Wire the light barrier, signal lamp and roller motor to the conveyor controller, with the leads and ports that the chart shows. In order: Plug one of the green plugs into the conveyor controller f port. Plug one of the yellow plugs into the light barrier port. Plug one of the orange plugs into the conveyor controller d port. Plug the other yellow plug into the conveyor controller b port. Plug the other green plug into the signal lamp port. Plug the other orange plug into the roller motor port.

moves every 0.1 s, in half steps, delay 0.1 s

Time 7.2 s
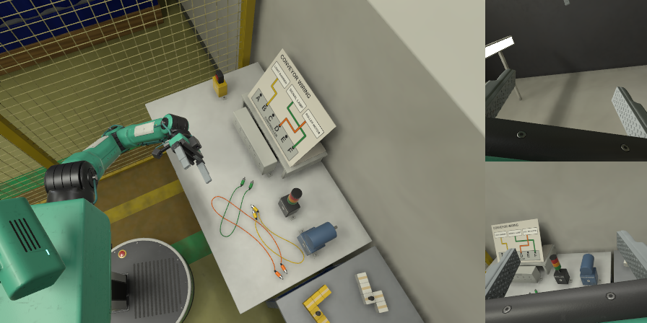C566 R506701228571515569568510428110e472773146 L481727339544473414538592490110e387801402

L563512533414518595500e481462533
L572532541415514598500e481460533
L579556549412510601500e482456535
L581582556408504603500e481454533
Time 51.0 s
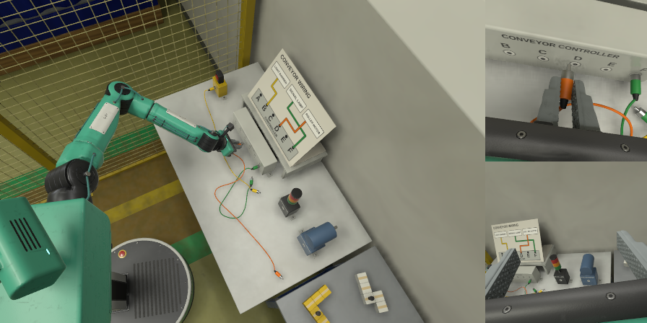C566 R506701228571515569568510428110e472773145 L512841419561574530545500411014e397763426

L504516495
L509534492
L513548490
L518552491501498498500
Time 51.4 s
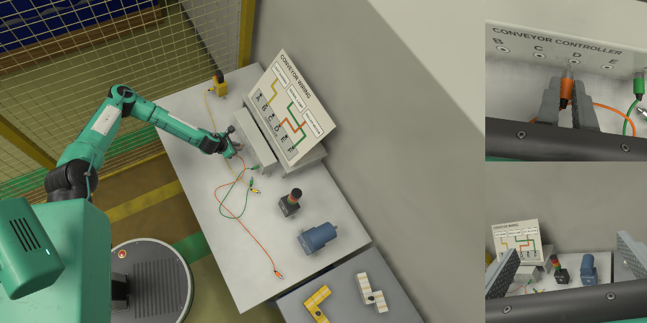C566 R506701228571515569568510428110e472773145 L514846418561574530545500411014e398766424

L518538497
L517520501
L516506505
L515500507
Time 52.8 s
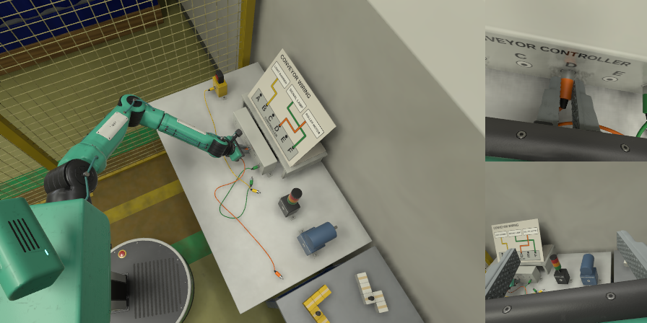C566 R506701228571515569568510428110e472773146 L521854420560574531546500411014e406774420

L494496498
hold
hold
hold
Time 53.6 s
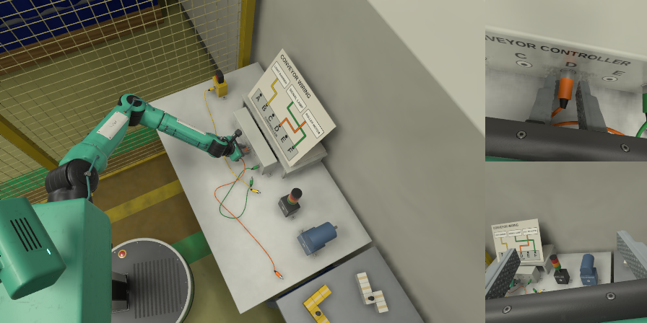C566 R506701228571515569568510428110e472773145 L521854419561573531546500411033e405774420

hold
hold
L490488490500504500500e499488507
L482478478500508500500
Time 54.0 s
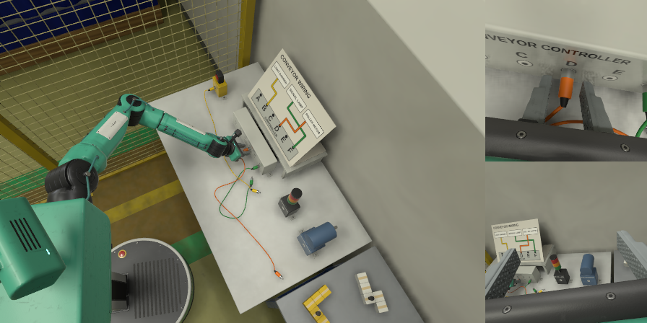C566 R506701228571515569568510428110e472773145 L521854419561573531546500411033e405774420

L479468462500514500500
L479464447499522502500
L483466435500530503500
L491472428500534503500
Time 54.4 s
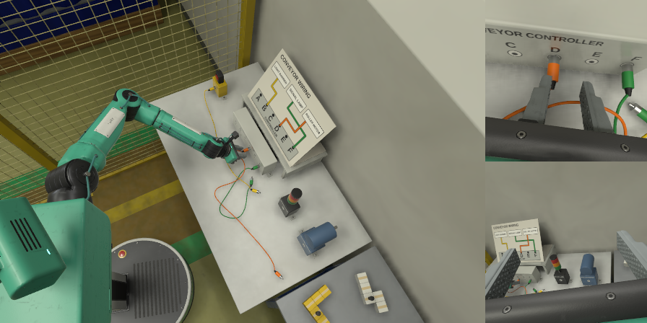C566 R506701228571515569568510428110e472773145 L517848412563574524536500407033e401769423

L501480423499536502500
L504488419499536502500
L512496419499536502500
L515504422500536503500e533500494
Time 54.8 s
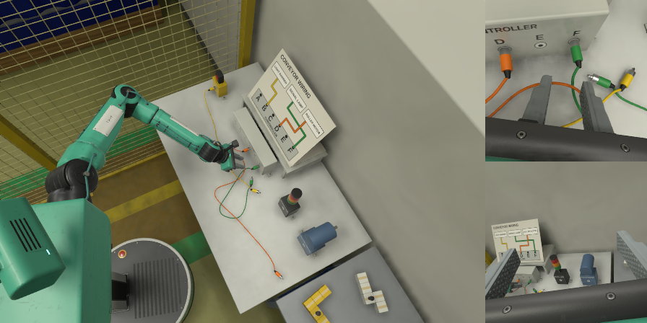C566 R506701228571515569568510428110e472773145 L517844396566575507511500401033e401766424

L518510430502536501500e542502490
L519520438500534500500e543504489
L519530448499534502500e546502488
L517532460500532503500e547502487
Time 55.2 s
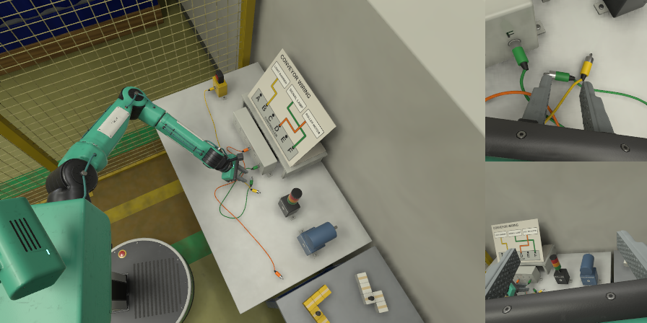C566 R506701228571515569568510428110e472773145 L521847380565576490484500401033e409766422

L513530475500524503500
L507526485500516500500
L502512494500508500500
L498502496500504500500
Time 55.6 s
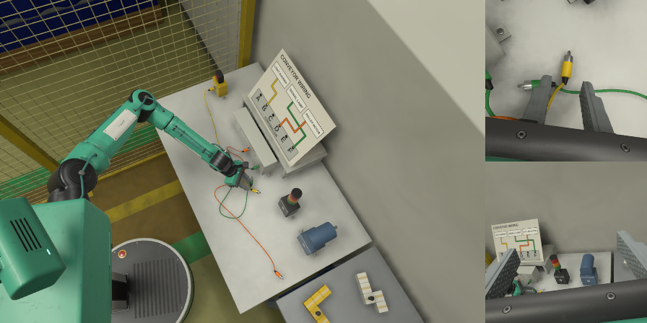C566 R506701228571515569568510428110e472773145 L524854374561576478466500406033e417767420

L498498499
hold
L500500500
L507508495500498500500
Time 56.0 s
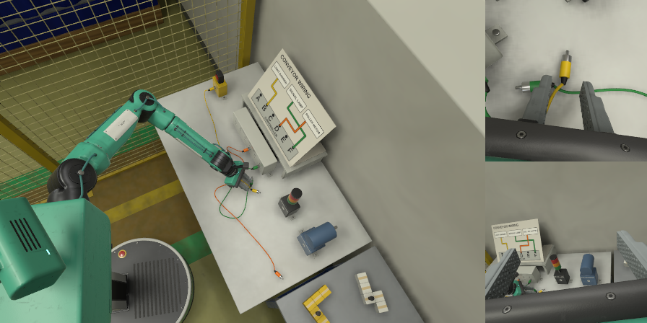C566 R506701228571515569568510428110e472773145 L525855374560577477465500406033e417766420

L515516491
L523524488500498500500
L526528490500496500500
L523526491
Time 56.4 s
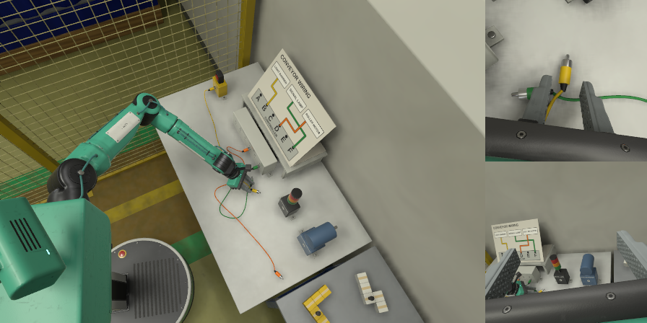C566 R506701228571515569568510428110e472773145 L528858373560577478466500406033e421769417

L518522494
L511514496
L505506497
L501502498
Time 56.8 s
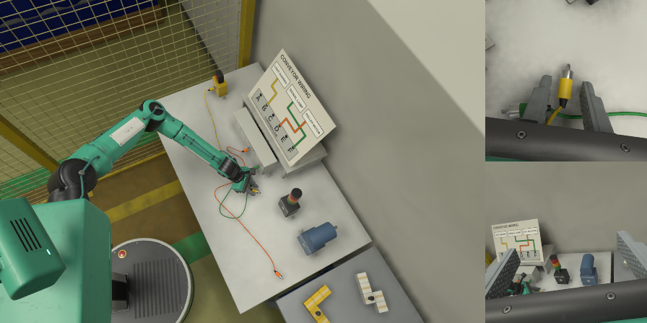C566 R506701228571515569568510428110e472773145 L532863371561577478467500406033e425773414

hold
hold
L498498499500500500468
hold
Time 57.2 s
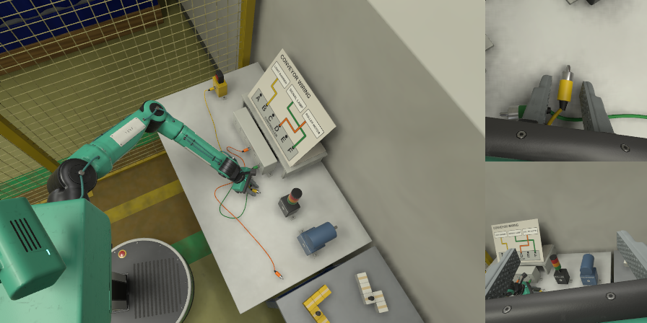C566 R506701228571515569568510428110e472773145 L533864371561577479467500406033e425774413

hold
hold
hold
hold
L495482503
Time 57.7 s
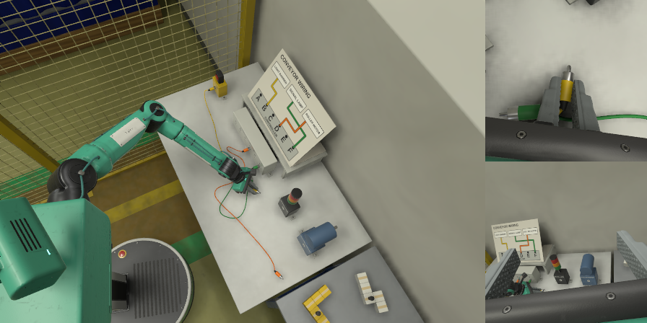C566 R506701228571515569568510428110e472773145 L533864371561577479467500406013e425774413

L492464509500498500500
L487446523500492500500
L478434534500484500500
L467430550500478500500
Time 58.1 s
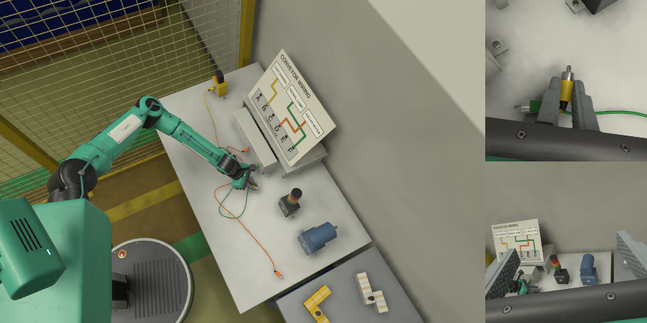C566 R506701228571515569568510428110e472773145 L531856375561577481471500404013e422771416

L462434562500474500500
L458442574500472500500
L457454578500472500500e447462527
L455462584500472500500e450460524
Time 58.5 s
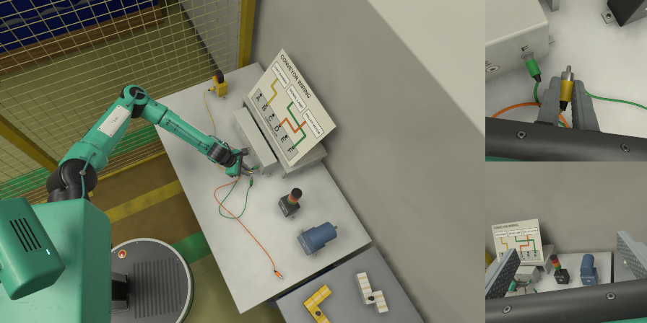C566 R506701228571515569568510428110e472773145 L523842389564577494490500400013e410764423

L453472586500474500500e451464519
L452482590500472500500e453468516
L454490591500472500500
L455498590500470500500
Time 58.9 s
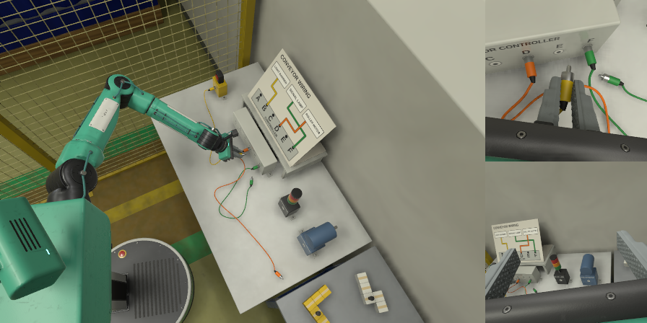C566 R506701228571515569568510428110e472773145 L513837408564577507511500401013e398755428

L461506589500468500500
L471512580500466500500
L480514569502468501500
L491512549503474500500
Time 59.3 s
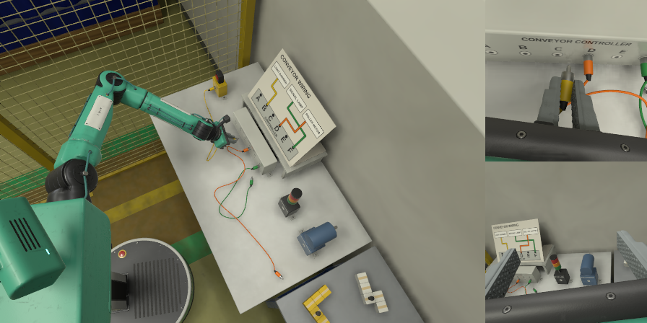C566 R506701228571515569568510428110e472773145 L506839426560577521534499406013e392752429

L499510533501480498500
L500504513500490500500
L500498503500496500500
L498496499
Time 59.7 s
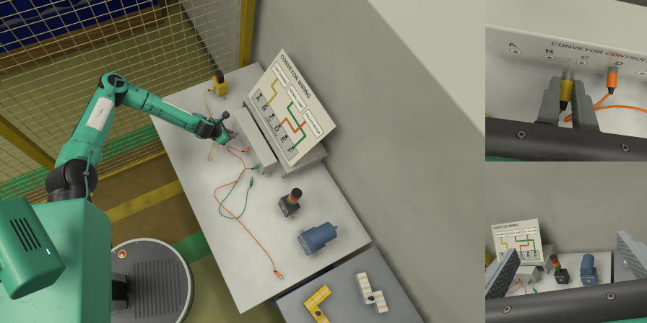C566 R506701228571515569568510428110e472773145 L506841432557577529545500411013e393754429

hold
hold
L496516507
L496534517
L496548527
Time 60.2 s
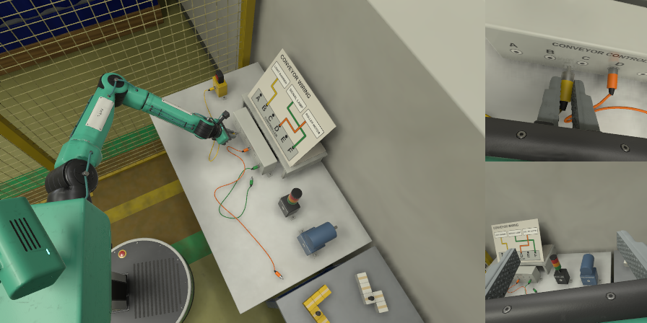C566 R506701228571515569568510428110e472773145 L505842433557577529545500411013e393755428

L498552532
L504540524
L509522518
L512508510
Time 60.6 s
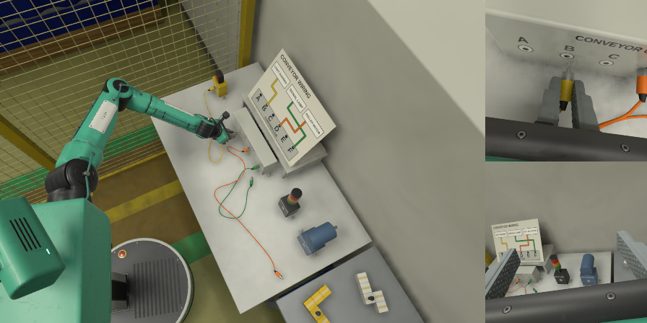C566 R506701228571515569568510428110e472773145 L506853439557577529545500411013e396760427

L514500509
L515496507
L513498506
L515496507
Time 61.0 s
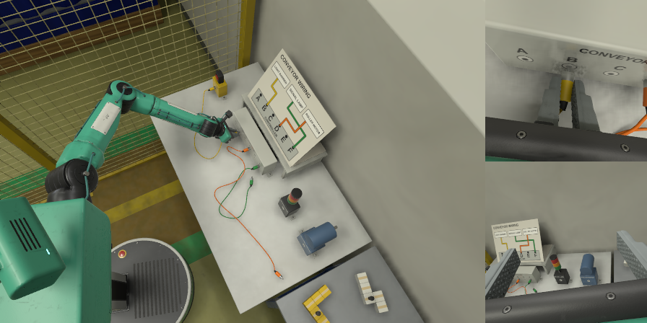C566 R506701228571515569568510428110e472773145 L509854441557577529545500411013e398762426

L515496507
Le514500499
L512498507
hold
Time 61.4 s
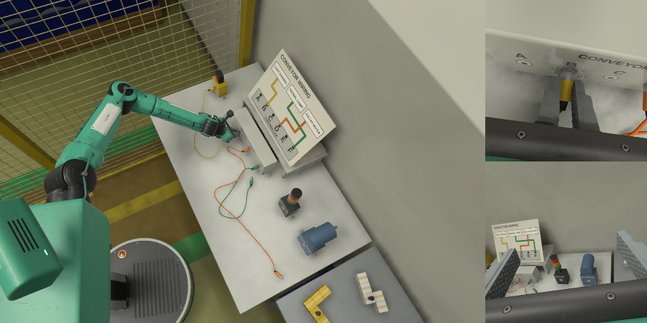C566 R506701228571515569568510428110e472773146 L510854442556577529545500411013e400762426

hold
L500496500
L497496497
L495496496
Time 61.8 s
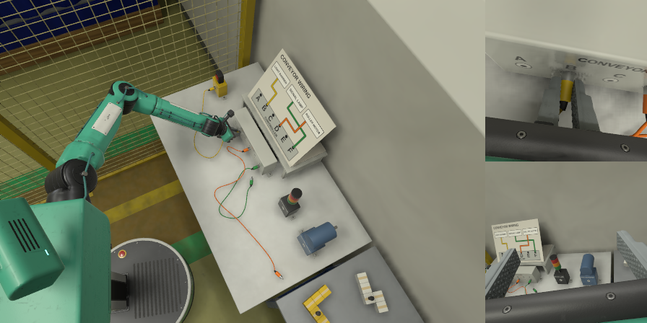C566 R506701228571515569568510428110e472773146 L510854442557577529545500411013e400762426

hold
hold
L497496497500500500519
hold
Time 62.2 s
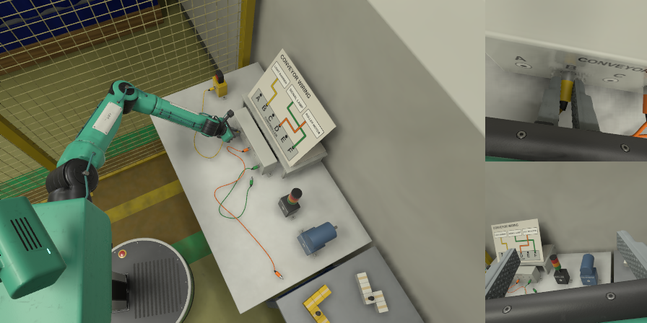C566 R506701228571515569568510428110e472773145 L510854442557577529545500411013e400762426

hold
hold
hold
hold
L489482486501498498500
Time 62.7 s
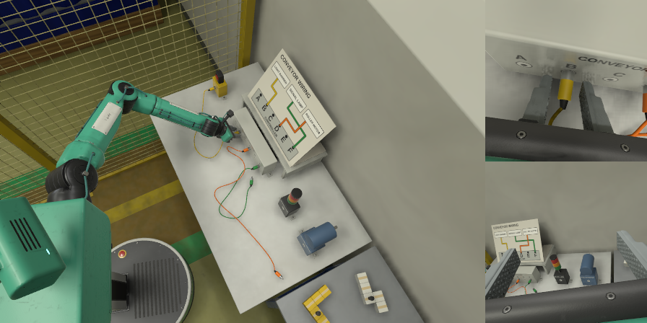C566 R506701228571515569568510428110e472773145 L510854442557577529545500411032e400762426

L480466471501494498500
L475456454500488500500
L481452441500480500500
L493458427500472500500
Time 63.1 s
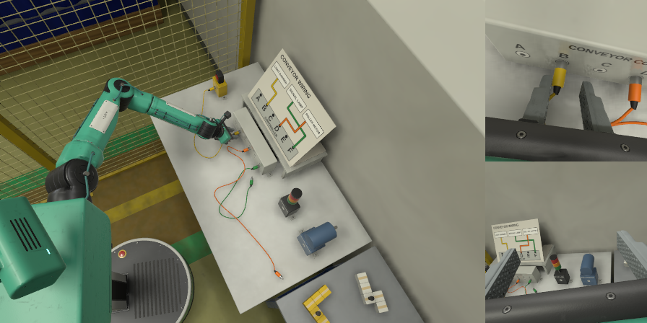C566 R506701228571515569568510428110e472773145 L507848437556576532550500413032e396759427

L504466419500468500500
L514474410500466500500e546538481
L520480408500468500500
L527484406500468500500
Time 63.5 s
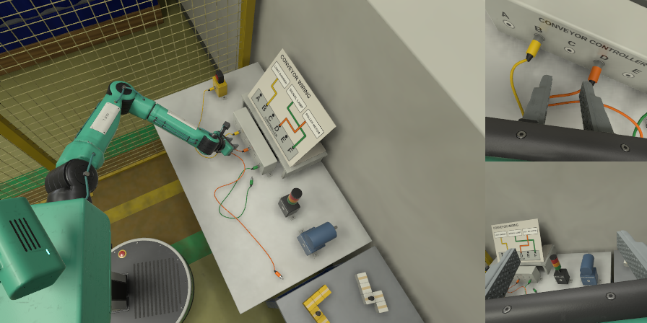C566 R506701228571515569568510428110e472773145 L507841420547576544568500426032e400763425

L530490409500468500500
L533494408500468500500
L534500411500468500500e589556438
L538506412500466500500e594552429
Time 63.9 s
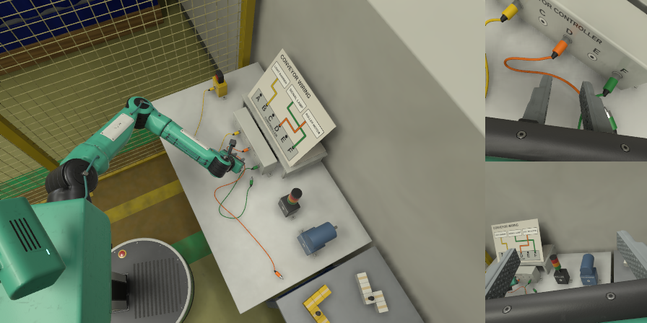C566 R506701228571515569568510428110e472773146 L514839400536577553583500445032e415776416

L537514419502466501500
L534522427500466500500
L531530437500466500500
L524538455500468500500
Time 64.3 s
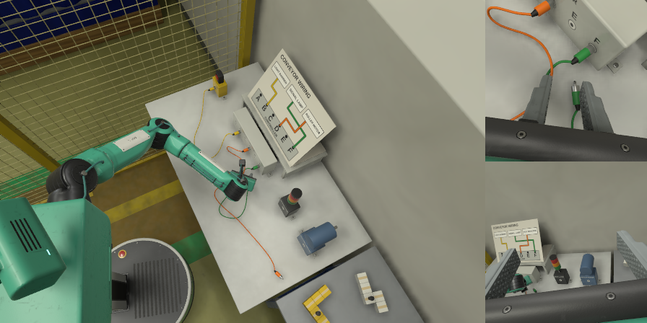C566 R506701228571515569568510428110e472773145 L522843382521577561595500468032e433787400

L517546470500472500500
L509542486500482500500
L502534494500488500500e517508473
L500518500
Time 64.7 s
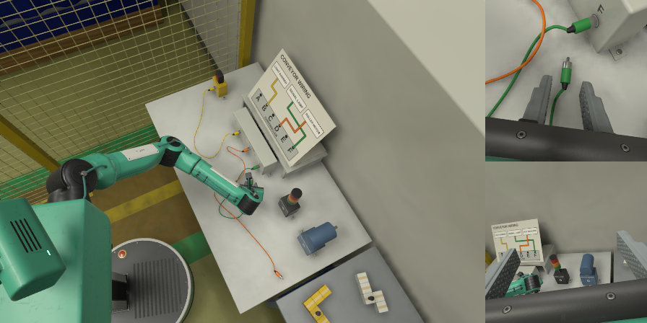C566 R506701228571515569568510428110e472773145 L526852375508577564599501487032e442794386

L500504500
hold
hold
hold
hold
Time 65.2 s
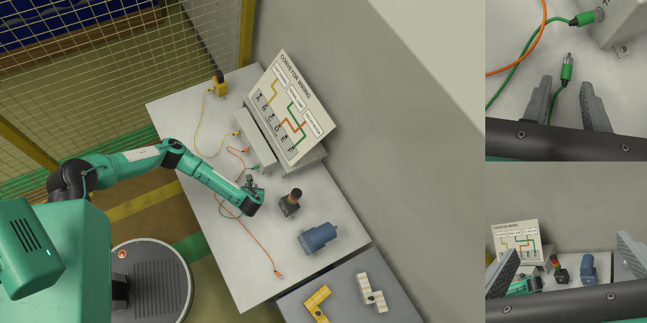C566 R506701228571515569568510428110e472773145 L526854375506576564599500490032e443794385

L497498503
hold
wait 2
L500514513
L501530524
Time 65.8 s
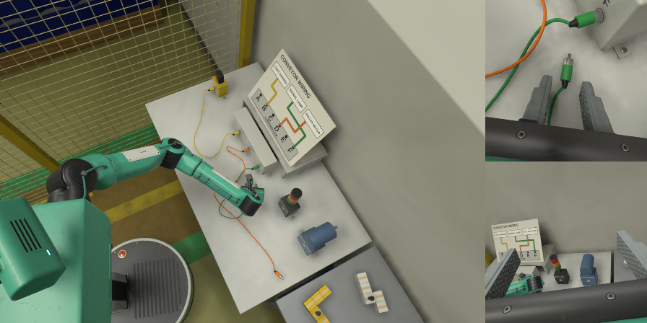C566 R506701228571515569568510428110e472773145 L526854375506577564599500490032e443794385

L502536530
L503532528498502499500
L501524524
L500514516
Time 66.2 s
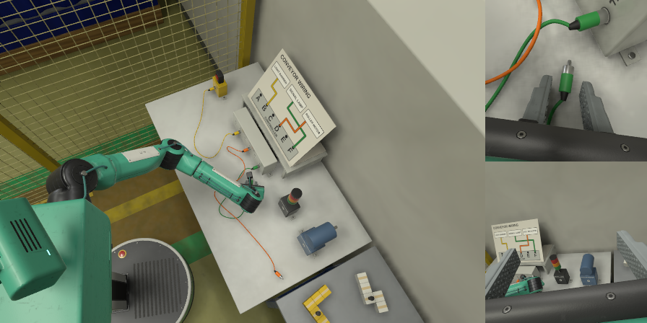C566 R506701228571515569568510428110e472773145 L527862381507577564599500489032e442795384

L498506506
hold
hold
L499498502500500500468
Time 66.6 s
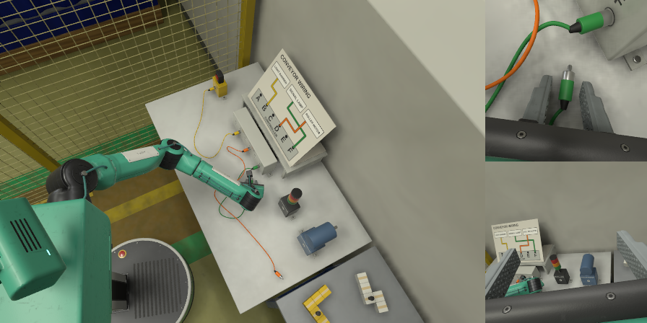C566 R506701228571515569568510428110e472773145 L527864383507577564599500489032e442795385

hold
hold
hold
hold
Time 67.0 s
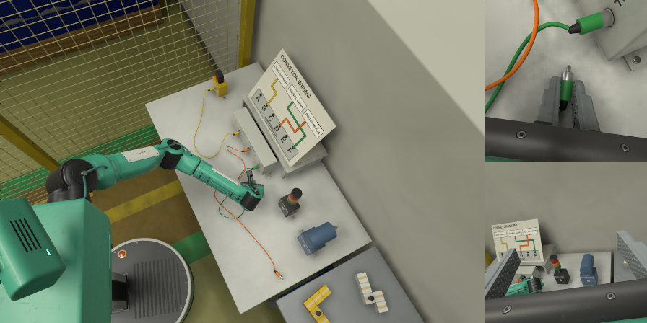C566 R506701228571515569568510428110e472773145 L527864383507577564599500489013e442795384

hold
L500482497
L501466493500504500500
L504450483500512500500
L506446474501520498500e504480521
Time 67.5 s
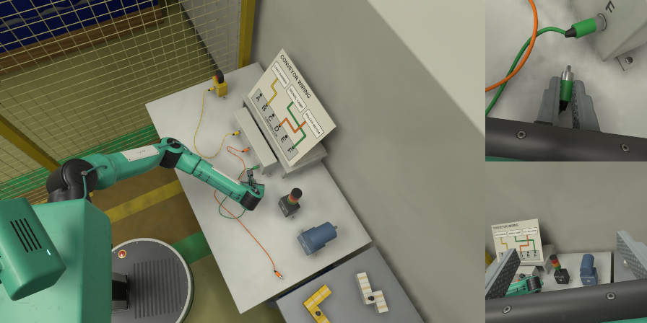C566 R506701228571515569568510428110e472773145 L528859382508577563599500487013e441794386

L511448465501528498500
L516454459500534500500
L519460451500536500500
L520466447500536500500
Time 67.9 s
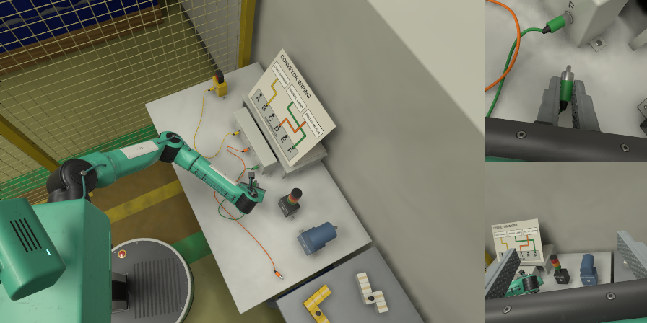C566 R506701228571515569568510428110e472773145 L531849373523577560594500465014e441791390

L522474441500536500500
L524478439500536500500
L527480442500536500500e517488495
L527482445500538500500e518486497
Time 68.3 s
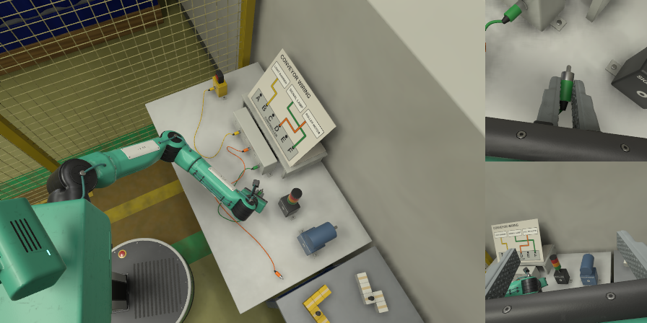C566 R506701228571515569568510428110e472773145 L536843361538577552581500441014e443789390

L526486449500538500500e514488499
L525490453500538500500e511490499
L525492466498536499500e507488504
L525496476498534499500
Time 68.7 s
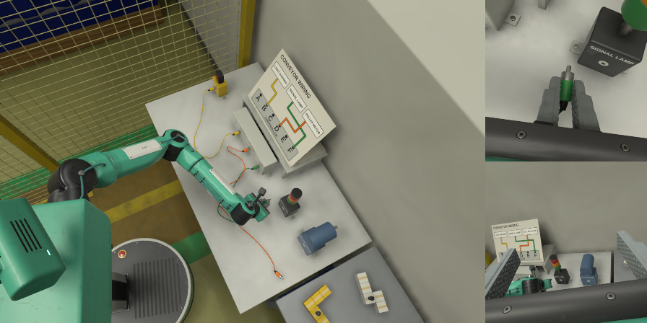C566 R506701228571515569568510428110e472773145 L543841350551577540561500421014e446786390

L521496486500528500500
L518498494500522500500
L510498498
hold
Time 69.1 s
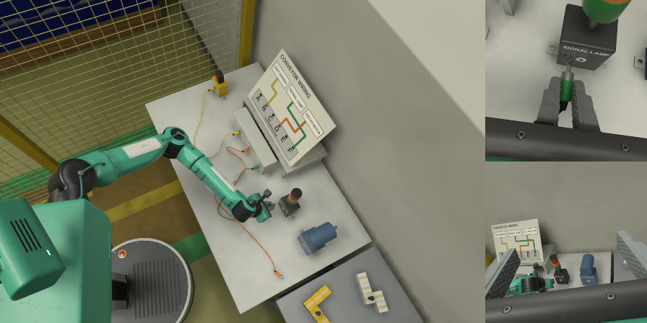C566 R506701228571515569568510428110e472773145 L547841347557577529545500411014e446784392

L498498499
hold
L500502500
L505516497500502500500
L513534493
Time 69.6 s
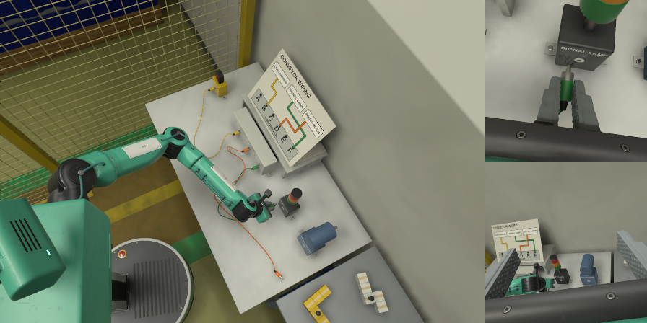C566 R506701228571515569568510428110e472773145 L548842347557577529545500411014e447784391

L519548492
L523552491
L524542496e520508470
L522526502
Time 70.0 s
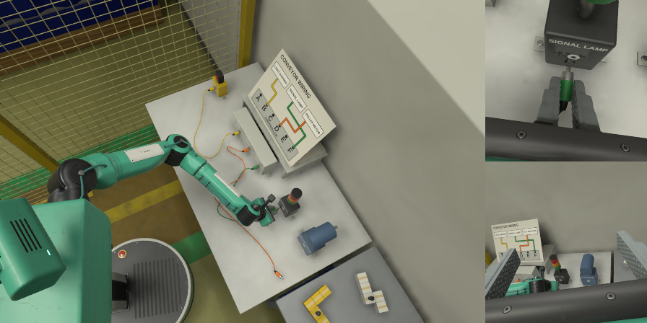C566 R506701228571515569568510428110e472773145 L553852345557577529545500410014e449788386

L518508507
L515500507
L514496509
L514496509
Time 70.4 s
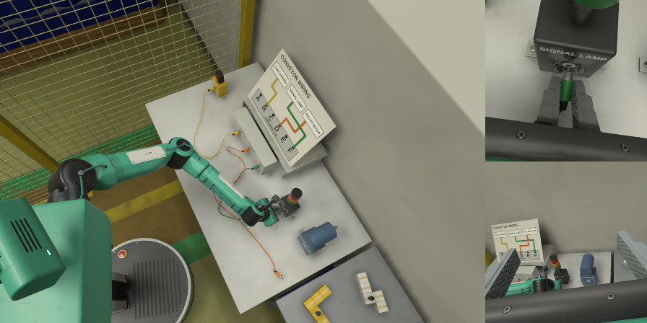C566 R506701228571515569568510428110e472773145 L557855346557577529544500410014e451788382

L515496510
L515496510
hold
hold
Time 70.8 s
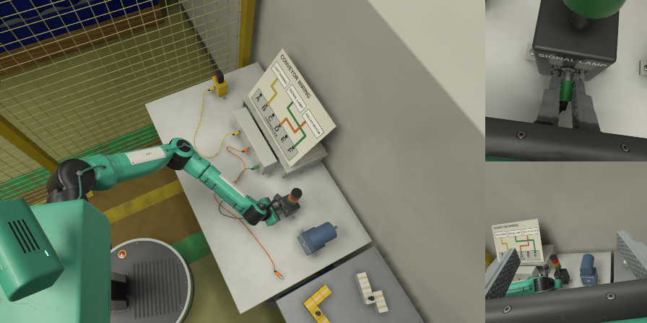C566 R506701227571514569568510428110e472773145 L558855347556577529545501410014e452787381

L508496506500500497500
hold
L506496505
L500496503
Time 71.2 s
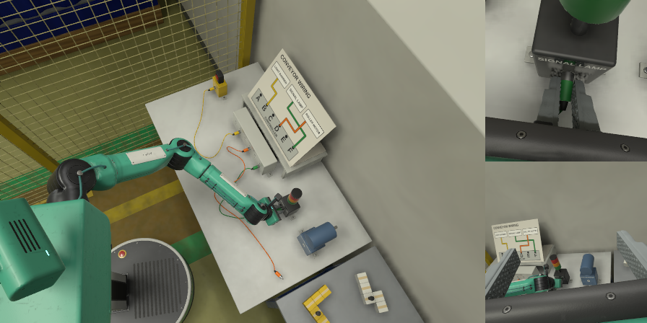C566 R506701228571515569568510428110e472773145 L559855347557577528545500410014e453787381

L497496500
L496496499
hold
hold
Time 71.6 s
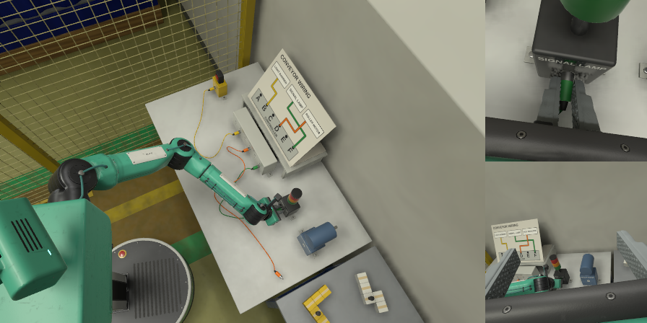C566 R507701228571515569568510428110e472773145 L559855347557577529545500411014e452787382

hold
L496496499500500500519
hold
hold
